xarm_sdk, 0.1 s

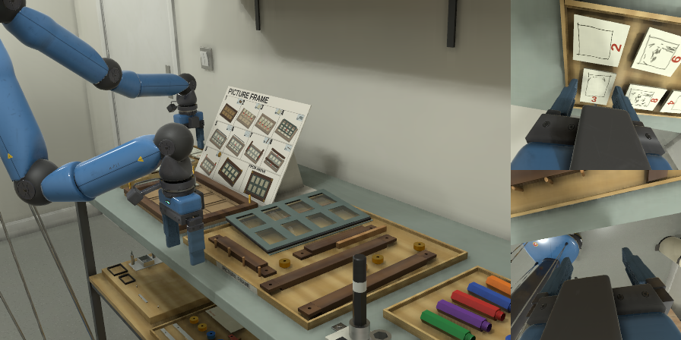R 442 -394 941, 0 0 -100, 36 -93 0, 94. L 564 550 884, 0 0 -100, -91 -41 0, 66. Base. Camera 365 -1520 1470, 19 93 -31, 97 -22 -5
right.set_servo_cartesian([442.0, -393.9, 940.9, -180.0, -0.2, 21.4])
right.set_gripper_position(850)
left.set_servo_cartesian([563.6, 550.2, 883.7, -179.9, -0.1, -65.6])
left.set_gripper_position(599)
base.move(0.0, 0.0, 0.0)

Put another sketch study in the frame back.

right.set_servo_cartesian([442.0, -394.0, 940.9, -180.0, -0.2, 21.4])
left.set_servo_cartesian([562.6, 549.5, 880.3, -179.9, -0.1, -65.6])
base.move(0.1, 0.0, 0.0)
